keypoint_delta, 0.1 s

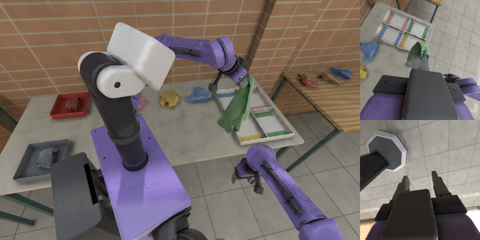R 292 713 276, -1 100 0, 99 1 14, 60. L 258 389 529, 65 71 28, 39 0 -92, 3. Base. Camera 1667, 2 76 65, 100 -3 0

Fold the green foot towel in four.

R499500500 L499500500500500505503500496 B501500463
